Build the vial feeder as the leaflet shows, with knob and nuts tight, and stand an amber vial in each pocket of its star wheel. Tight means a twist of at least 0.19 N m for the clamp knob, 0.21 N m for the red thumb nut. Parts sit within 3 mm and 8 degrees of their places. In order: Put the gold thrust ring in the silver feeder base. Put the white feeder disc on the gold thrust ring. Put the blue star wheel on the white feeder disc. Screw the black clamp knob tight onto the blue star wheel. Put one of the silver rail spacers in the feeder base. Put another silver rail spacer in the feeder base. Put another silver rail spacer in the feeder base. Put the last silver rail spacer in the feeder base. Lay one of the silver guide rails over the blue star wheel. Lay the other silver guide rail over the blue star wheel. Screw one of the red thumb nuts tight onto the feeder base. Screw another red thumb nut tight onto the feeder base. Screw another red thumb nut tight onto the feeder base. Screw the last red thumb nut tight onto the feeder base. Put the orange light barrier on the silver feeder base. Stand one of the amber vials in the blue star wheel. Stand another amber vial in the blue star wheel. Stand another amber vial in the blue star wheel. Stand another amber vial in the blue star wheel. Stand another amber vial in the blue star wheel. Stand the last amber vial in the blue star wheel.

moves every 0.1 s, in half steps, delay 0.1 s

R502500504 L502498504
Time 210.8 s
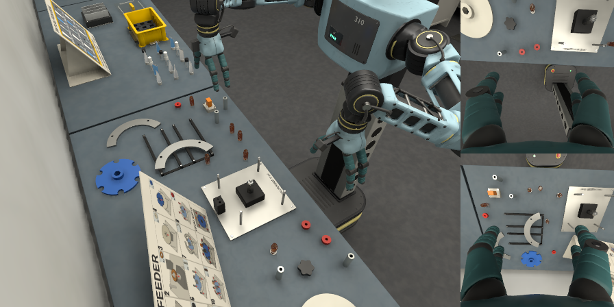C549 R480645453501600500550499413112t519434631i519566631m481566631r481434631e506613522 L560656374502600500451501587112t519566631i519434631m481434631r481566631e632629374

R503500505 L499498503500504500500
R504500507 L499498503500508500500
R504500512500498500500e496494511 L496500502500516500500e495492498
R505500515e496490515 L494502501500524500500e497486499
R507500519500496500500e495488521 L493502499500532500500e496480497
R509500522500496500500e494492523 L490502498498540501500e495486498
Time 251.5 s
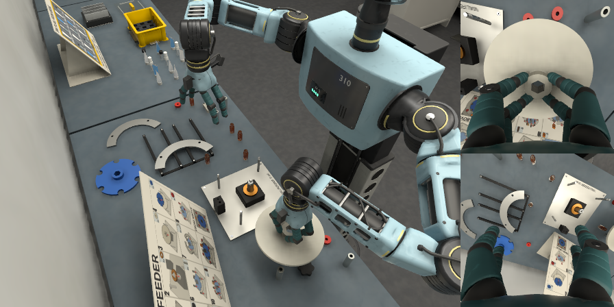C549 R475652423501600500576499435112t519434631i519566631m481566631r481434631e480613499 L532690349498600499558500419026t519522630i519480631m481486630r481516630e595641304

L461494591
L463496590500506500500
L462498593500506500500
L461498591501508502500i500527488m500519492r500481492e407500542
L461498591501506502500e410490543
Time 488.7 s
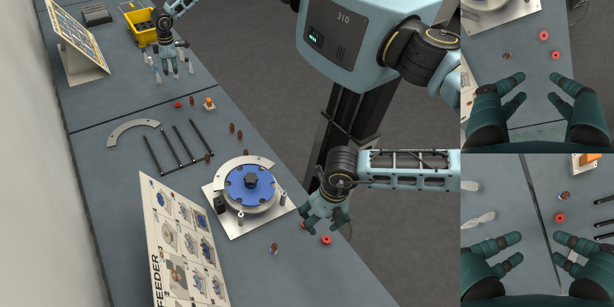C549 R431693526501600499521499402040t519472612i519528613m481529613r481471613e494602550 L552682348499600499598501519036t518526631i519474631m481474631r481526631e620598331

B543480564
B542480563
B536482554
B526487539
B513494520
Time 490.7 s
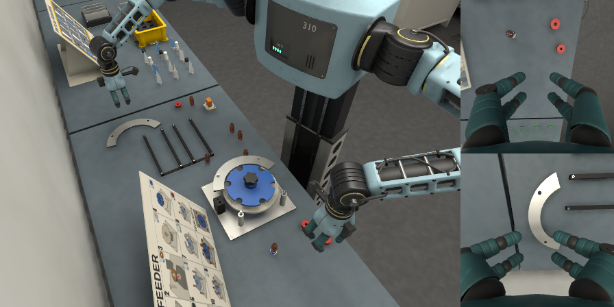C549 R392695482502600500545499411040t519472612i519528613m481529613r481471613e448602521 L552682338500600499591500542036t518526631i519474631m481474631r481526631e624598340

R492570502501482502500
R494582501501482502500
R496584500501486502500
R498580501
R498568501499496503500
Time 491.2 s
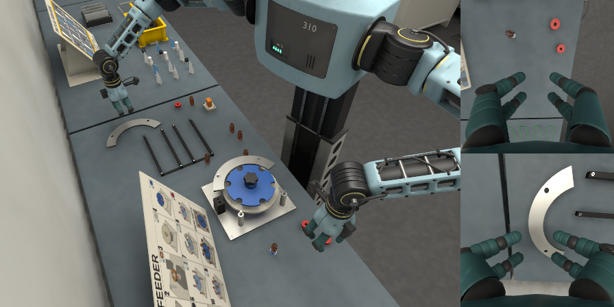C549 R390709482502600500555499416040t519472612i519528613m481529613r481471613e445609515 L552682338500600499591500542036t518526631i519474631m481474631r481526631e624598340

R501558502
R501544502
R500532500
R500518500
hold
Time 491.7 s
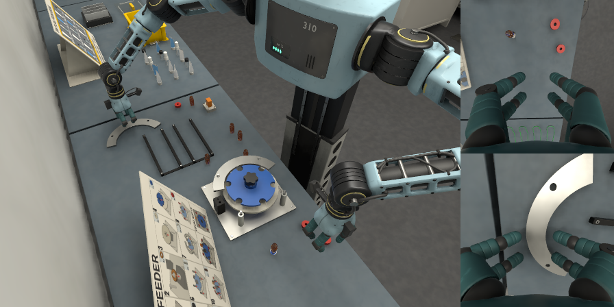C549 R390720482501600500556499417040t519472612i519528613m481529613r481471613e444616509 L552682338500600499591500542036t518526631i519474631m481474631r481526631e624598340

hold
hold
R503500501
R503504501
R504508503
R504512503
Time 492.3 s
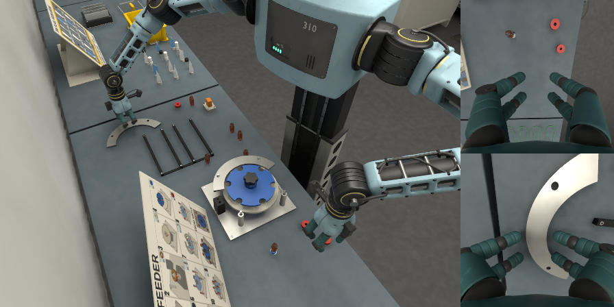C549 R389721482501600500556499417040t519472612i519528613m481529613r481471613e444617509 L552682338500600499591500543036t518526631i519474631m481474631r481526631e624598340

R504512503
R504514503
R504514503
R505514502
R504514500
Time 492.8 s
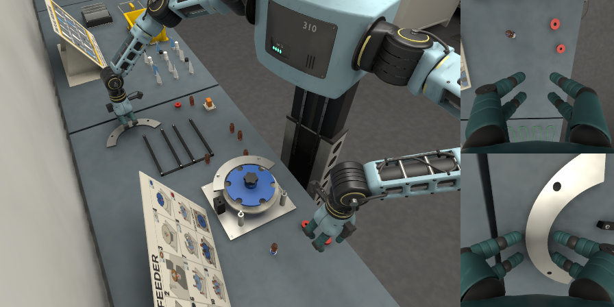C549 R390724482501600500556499417040t519472612i519528613m481529613r481471613e444618507 L552682338500600499591500542036t518526631i519474631m481474631r481526631e624598340

R503512501
R501512502
R501510502
R502510499
R502508499
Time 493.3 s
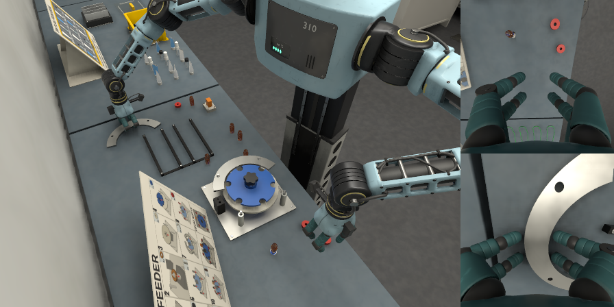C549 R390727483501600500556499417040t519472612i519528613m481529613r481471613e444620506 L552682338500600499591500543036t518526631i519474631m481474631r481526631e624598340

R502506499
R503498501
hold
hold
hold
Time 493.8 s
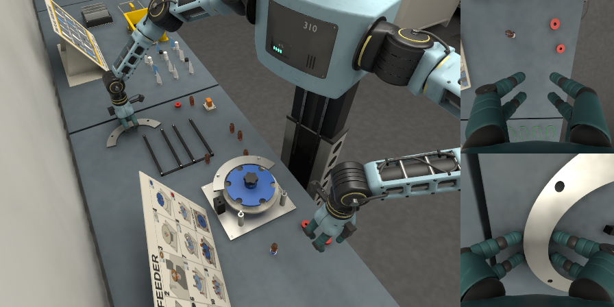C549 R390728482501600500556499417040t519472612i519528613m481528613r481471613e444621505 L553682338500600499591500542036t518526631i519474631m481474631r481526631e624598340

hold
hold
Rt500503497i500497497m500497497r500503497
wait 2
Rt500504499i500497498m500497498r500503498
Rt500505500i500496499m500496499r500504499
Rt500505500m500496499r500504499
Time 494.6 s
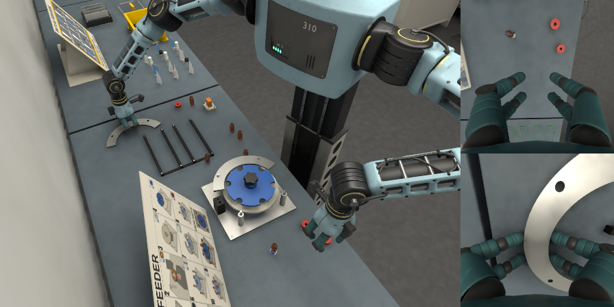C549 R390728482501600500556499417034t519475609i519526610m481526610r481474610e444621506 L552682338500600499591500543036t518526631i519474631m481474631r481526631e624598340

Ri500500499m500495500r500504500
Rt500499500i500501500m500499500r500505500
R502502499r500505500
Rt500502499i500498499m500498499r500501499
R502502499t500505498i500494498m500494497r500504497
R502500499
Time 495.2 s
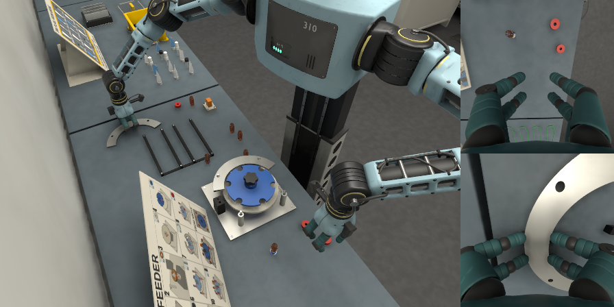C549 R390727483501600500556500417028t519479609i519524609m481522609r481479609e444621506 L553682338500600499591500542036t518526631i519474631m481474631r481526631e624598340

hold
Ri500496498r500504498
Rt500504498i500495497m500494497
Ri500494497m500493497r500505497
hold
Rt500505498i500493497m500492496r500507497
hold
Rt500506497i500492496m500491495r500508496
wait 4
R503496501
R503492501
R501484502
R500476500
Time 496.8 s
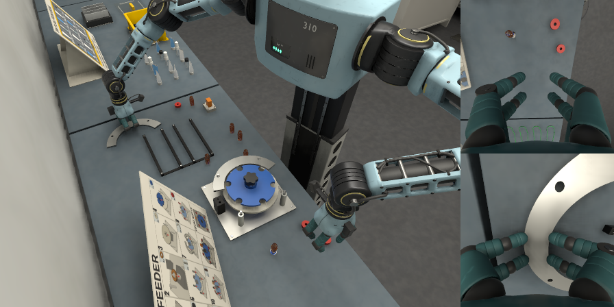C549 R390727482501600500556499417025t519481609i519522609m481521609r481480608e444620506 L552682338500600499591500542036t518526631i519474631m481474631r481526631e624598340

R502470499
R502464499
R503456501
R504452503
R504462503
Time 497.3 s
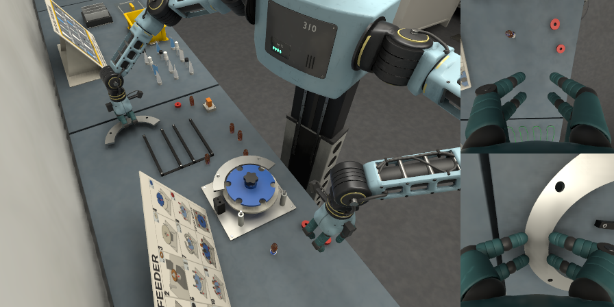C549 R390722482501600500556500417025t519481609i519522609m481521609r481480608e444617509 L552682338500600499591500543036t518526631i519474631m481474631r481526631e624598340

hold
hold
hold
R502496499
hold
hold
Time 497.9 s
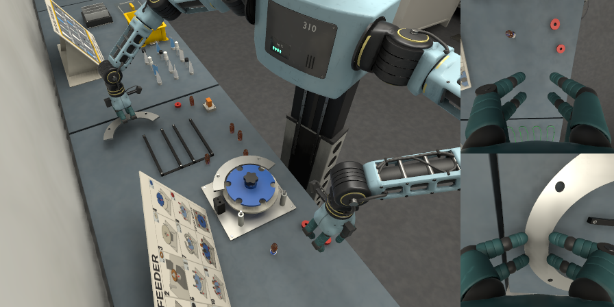C549 R390718483501600500556500417025t519481609i519522609m481521609r481480608e445614512 L552682338500600499591500542036t518526631i519474631m481474631r481526631e624598340

hold
R508482498500498500500
R515466495500494500500
R521440494499490498500
R527420491499486498500
R533402486499482498500
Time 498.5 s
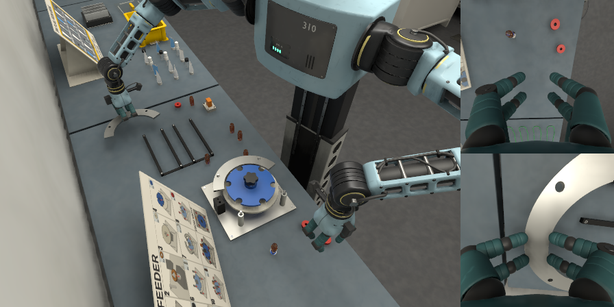C549 R392712482501600500559499419025t519481608i519522609m481521609r481480608e445611514 L552682338500600499591500543036t518526631i519474631m481474631r481526631e624598340

R537394481500476500500
R547412469500468500500
R558440460499462498500
R568470452499456498500
R570486449499452498500
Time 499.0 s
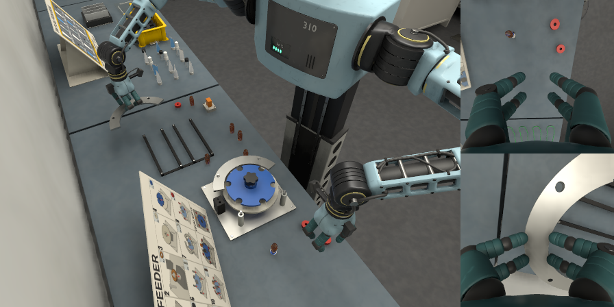C549 R400696476501600500573500432025t519481608i519522609m481521609r481480608e449602523 L552682338500600499591500543036t518526631i519474631m481474631r481526631e624598340

R572494448499452498500
R570494449499452498500
R570494449499452498500
R570494449499450498500
R571496451500450500500
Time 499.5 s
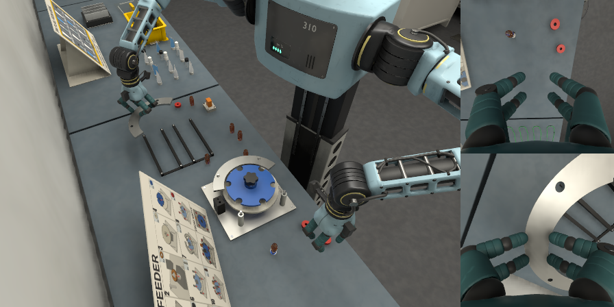C549 R414695466501600501591499459025t519481608i519522609m481521609r481481608e450601524 L552682338500600499591500542036t518526631i519474631m481474631r481526631e624598340

R572496452500450500500
R570498453500452500500
R572498452499452498500
R573498454499452498500t500505497i500491494r500507496
R574496451499452498500
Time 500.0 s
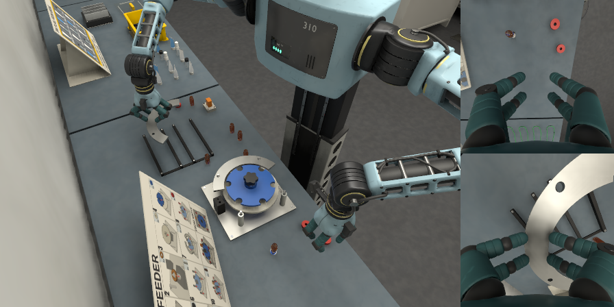C549 R428695456501600501600499492025t519481608i519522609m481521609r481481608e449602522 L552682338500600499591500542036t518526631i519474631m481474631r481526631e624598340

R571494451500452500500
R570494449500452500500
R568494448499452498500
R568494448499452498500e482524460
R567496451499450498500e481524458
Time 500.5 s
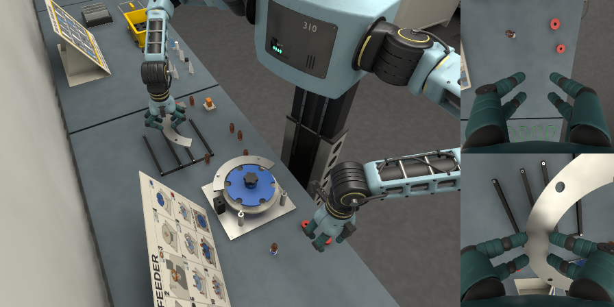C549 R441694445500600501597499524025t519481608i519522609m481521609r481480608e446607517 L552682338500600499591500542036t518526631i519474631m481474631r481526631e624598340

R570496451500450500500e482524455
R570496453500452500500
R572494452500452500500
R572494452499452498500
R572494452499452498500
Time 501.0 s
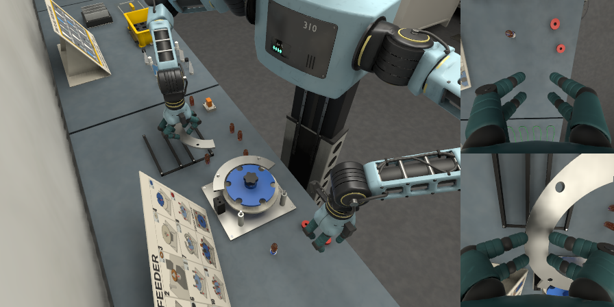C549 R455694436500600502584499555025t519481608i519522609m481521609r481480608e443612509 L552682338500600499591500542036t518526631i519474631m481474631r481526631e624598340

R571494451499452498500
R571492451500452500500
R571490451500450500500
R571488451500450500500
R570490453499452498500e494524422
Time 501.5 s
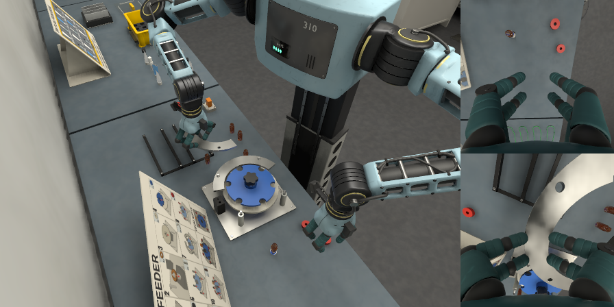C549 R469693426500600502561499579025t519481608i519522609m481521609r481480608e441618497 L552682338500600499591500542036t518526631i519474631m481474631r481526631e624598340

R570490453499452498500e498520420
R570494453499452498500
R570494451498452501500
R573500450498452501500
R574502442498452501500
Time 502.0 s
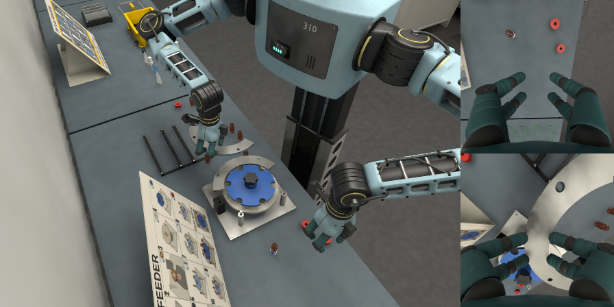C549 R483692416499600501532499595025t519481608i519522609m481521609r481480608e440623482 L553682338500600499591500543036t518526631i519474631m481474631r481526631e624598340

R580502428499450498500
R583500416499450498500
R587500407499452498500
R588500404500452500500
R588502404498452501500
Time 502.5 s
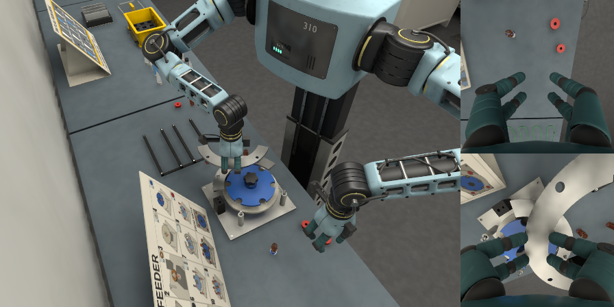C549 R499692401499600501498499600025t519481608i519522609m481521609r481480608e446628461 L553682338500600499591500542036t518526631i519474631m481474631r481526631e624598340

R586502405497452499500
R584502404497452499500
R580502406497452499500
R574508416497458499500
R566518431497464499500
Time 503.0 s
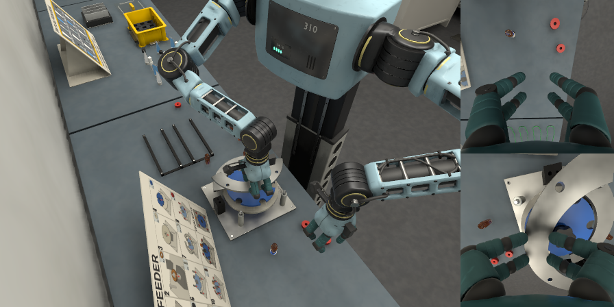C549 R515693382499600501466498594025t519481608i519522609m481521609r481480608e460629439 L553682338500600499591500542036t518526631i519474631m481474631r481526631e624598340

R548532453497476499500
R531542473
R514544488
R503536496
R498524501
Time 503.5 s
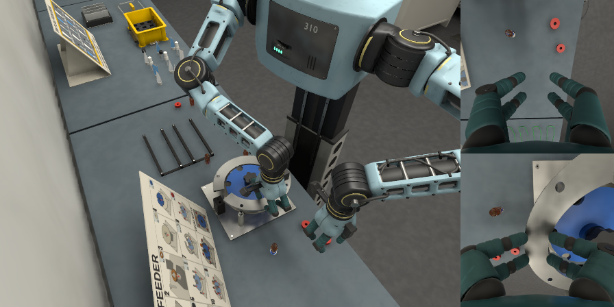C549 R523700374499600501454499589025t519481608i519522609m481521609r481480608e472630430 L553682338500600499591500542036t518526631i519474631m481474631r481526631e624598340

hold
hold
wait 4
R497498504
R496498504501498502500
hold
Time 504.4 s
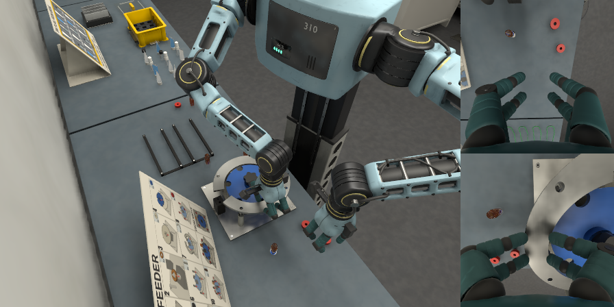C549 R523703373499600500454500589025t519481608i519522609m481521609r481480608e473631430 L553682338500600499591500543036t518526631i519474631m481474631r481526631e624598340

hold
R500496504500500500500
hold
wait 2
R499502503
R500508504
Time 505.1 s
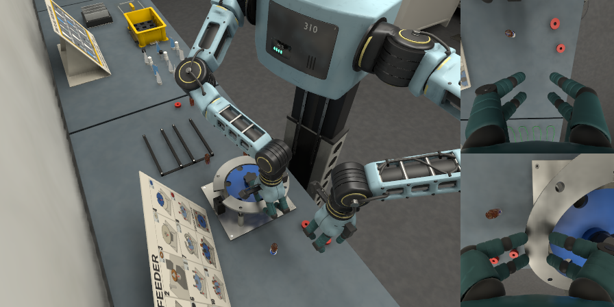C549 R522703374499600500453499588025t519481608i519522609m481521609r481480608e472631430 L553682338500600499591500542036t518526631i519474631m481474631r481526631e624598340

R500512504502500499500
R500512504
R500508504
R501506502
hold
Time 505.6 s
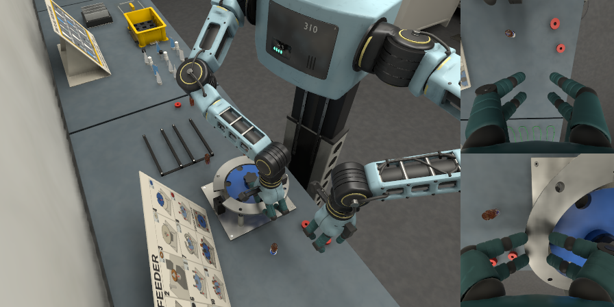C549 R522705374499600501453498588025t519481608i519522609m481521609r481480608e473631431 L553682338500600499591500543036t518526631i519474631m481474631r481526631e624598340

hold
hold
R500498504
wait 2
R500498504
R500500504
R500502504
hold
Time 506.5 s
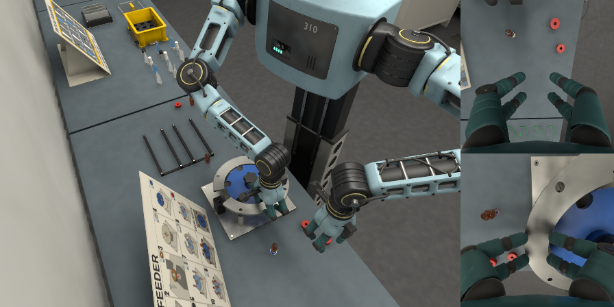C549 R522706374499600501453499588025t519481608i519522609m481521609r481480608e473632431 L553682338500600499591500542036t518526631i519474631m481474631r481526631e624598340

hold
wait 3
R502500504
hold
R502502504
R501504502
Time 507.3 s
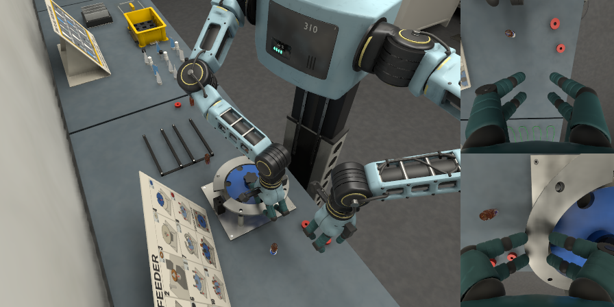C549 R523706374499600501453499588025t519481608i519522609m481521609r481480608e474632431 L553682338500600499591500542036t518526631i519474631m481474631r481526631e624598340

R501506502
R499508503
R499510503
R499510503
R500510504
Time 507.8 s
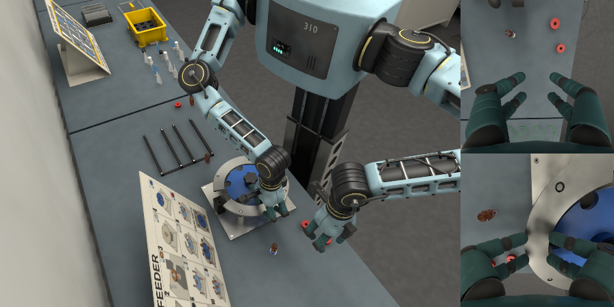C549 R523708374499600501453498588025t519481608i519522609m481521609r481480608e474632431 L553682338500600499591500542036t518526631i519474631m481474631r481526631e624598340

R502510504t500504498m500490494r500506497
R502510504
R502508504
R499506503
R499498503
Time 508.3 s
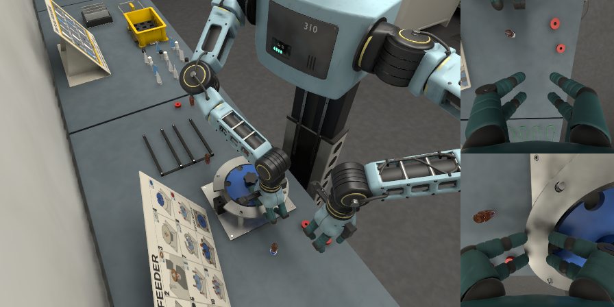C549 R523710374499600501453499588025t519480609i519522608m481521609r481480609e475633431 L553682338500600499591500542036t518526631i519474631m481474631r481526631e624598340

hold
R501496502t500506497m500492496r500508496
hold
hold
hold
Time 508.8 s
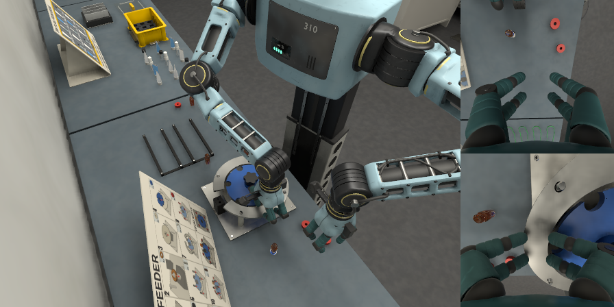C549 R523710374499600501453499588025t519480609i519521608m481520609r481480609e475633431 L553682338500600499591500542036t518526631i519474631m481474631r481526631e624598340

Rt500504498i500494497m500494497r500505497
Rt500501499i500498499m500498499r500502499
Rt500499500i500501500m500501500r500499500
Rt500496500i500503501m500503500r500496500
Rt500494501i500504502m500505501r500494501
Rt500493503i500506504m500506503r500493503
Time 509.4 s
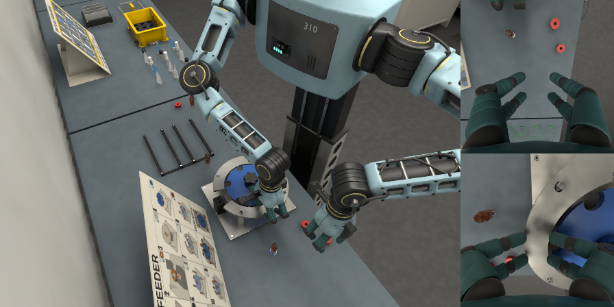C549 R523710374499600501453499588027t519479609i519522608m481521609r481479609e475633431 L553682338500600499591500543036t518526631i519474631m481474631r481526631e624598340

Ri500504503m500505503
Ri500504503m500504503
hold
Ri500504502m500504502
R498500505i500504502m500504502
R498498505m500505502
R500496504i500505503
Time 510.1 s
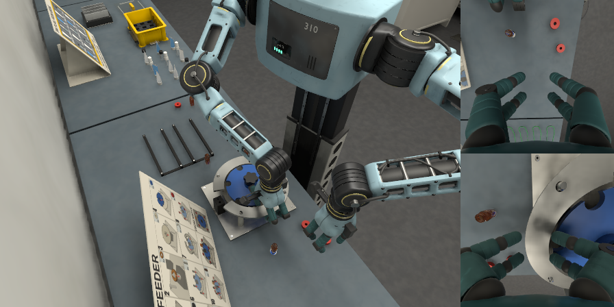C549 R523710374499600501453498588037t519472612i519526611m481526611r481472612e475633431 L553682338500600499591500543036t518526631i519474631m481474631r481526631e624598340

R500494504m500505502
R500490504m500504502
R500482504m500502501
R499470503m500499499
R499452503i500499499
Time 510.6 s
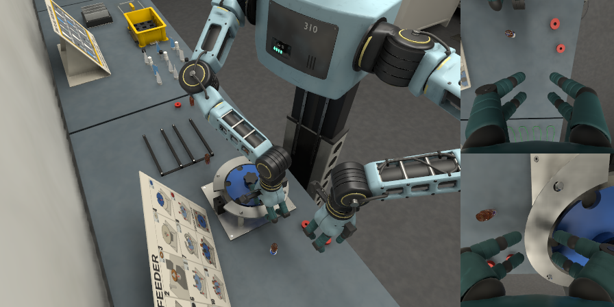C549 R523708374499600501453498588041t519472612i519530614m481529614r481472612e474633431 L553682338500600499591500542036t518526631i519474631m481474631r481526631e624598340

R497440504
R499436503i500498498
R499438503
R501448502
R500460504
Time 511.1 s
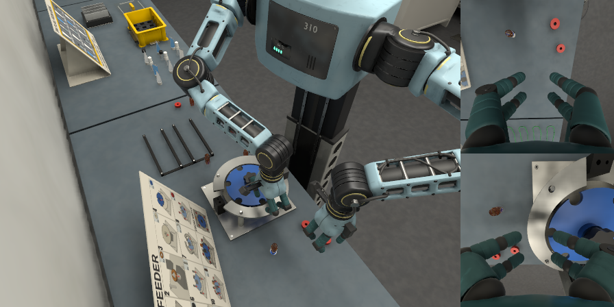C549 R523698374499600501453499588039t519472612i519528612m481528612r481472612e471629430 L553682338500600499591500542036t518526631i519474631m481474631r481526631e624598340

R500474504
hold
hold
hold
hold
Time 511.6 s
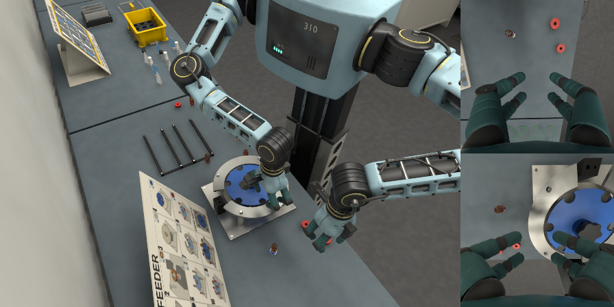C549 R523692374499600501453499588039t519472612i519528612m481528612r481472612e470627430 L553682338500600499591500543036t518526631i519474631m481474631r481526631e624598340

Rt500498503i500502503m500502503r500498503
Rt500488512i500511512m500511512r500488512
Rt500475518i500525518m500525518r500475518
Rt500468515i500533516m500533516r500467516
Rt500474508i500524510m500524510r500476510
Rm500514503r500486503
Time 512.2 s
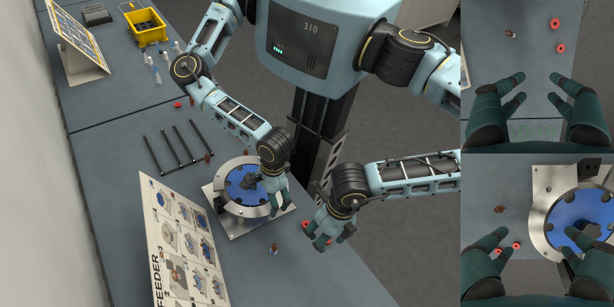C549 R523693374499600501453498588094t518444630i519554630m481554631r481446630e470627430 L553682338500600499591500542036t518526631i519474631m481474631r481526631e624598340

Rt500494500i500508500m500508500r500492500
hold
Rt500501500i500503500m500502500r500498500 Lt500499500m500501500
R495498507499502498500t500512500i500489500m500489500r500511500 L500500504500498500500t500497500i500504500m500504500r500497500
R485496514499504498500 L504502507500496500500t500494498i500509498m500509498r500491498
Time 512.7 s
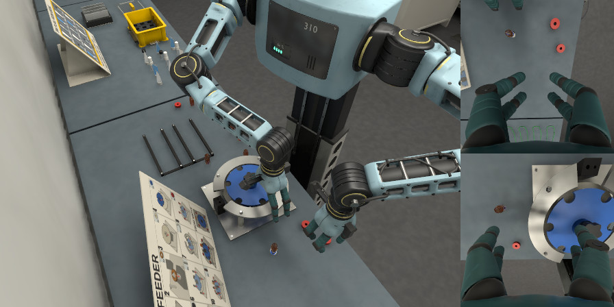C549 R523693374499600501453498588112t518435631i519565631m481565631r481435631e470627430 L553682338500600499591500543035t518526631i519474631m481474631r481526631e624598340

R468494525497506499500t500511499m500490499r500510499 L506504512500492500500t500498500i500503500m500503500r500497500
R452492538498508501500t500511499i500491499m500491499r500509499 L509508518500490500500t500501500i500498500m500498500r500502500
R436492550498512501500t500512500i500490499m500490499r500510499 L510512524500486500500t500503501i500495501m500495501r500504501
R424492563500514500500t500513501i500489500m500489500r500511500 L513514529500484500500
R416492569500516500500t500513500i500488500m500488500r500512500 L514516529500480500500
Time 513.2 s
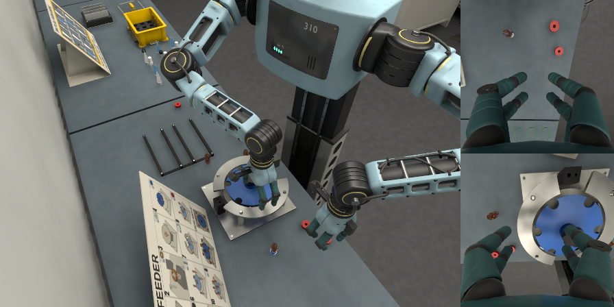C549 R515691380499600500458500591077t518455631i519548631m481548631r481452631e463627435 L554684340500600499588500548032t518524631i519476631m481476631r481524631e625598340

R411492572500516500500t500512500i500488500m500488500r500512500 L516518528500480500500
R405494566500518500500t500512500i500488500m500488500r500512500 L518520527500478500500
R401498557501518502500t500510500i500488500m500488500r500512500 L519518529500478500500
R394500547501520502500t500505500i500489500m500488500r500512500 L517518529500478500500
R389502538501522502500t500504500i500495500m500495500r500505500 L518518531500480500500
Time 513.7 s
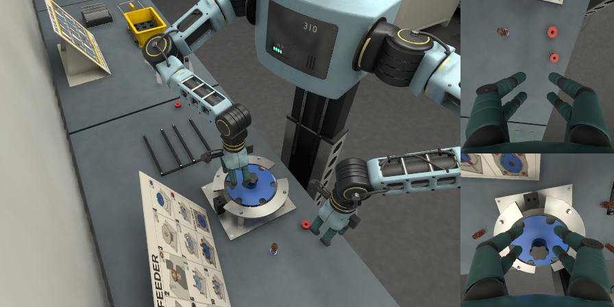C549 R497690392499600499469501595043t518472631i519531631m481532631r481468631e449625450 L557687345500600499580500560033t518525631i519475631m481475631r481524631e627599342

R388504532501524502500i500495500m500495500r500505500 L517520529500480500500r500501500
R391506528500524500500t500504499i500495499m500496499r500504499 L519520529498480501500
R392506530500524500500t500507498i500489497m500489497r500510497 L518520527500480500500
R390506535500522500500t500499500i500499500m500499500r500501500 L520522526500480500500
R389504538501522502500t500498501 L521522528499480498500
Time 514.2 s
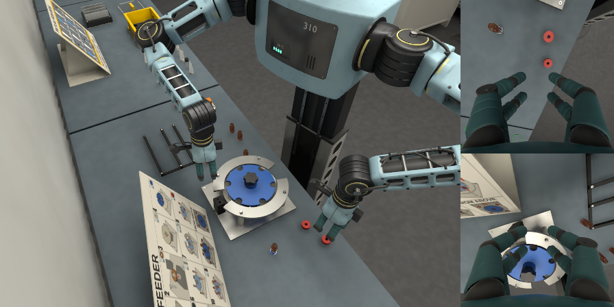C549 R476691398499600499484501599027t518479630i519522630m481522630r481478630e442621465 L561692350500600499571501570033t518525631i519475631m481475631r481525631e629600343

R388504536501522502500t500496501 L519520529500478500500
R393508523501524502500 L517522529500480500500
R397516509500524500500 L515526526500480500500
R400524488500524500500 L515532521500482500500
R402530471500522500500 L512540514500484500500
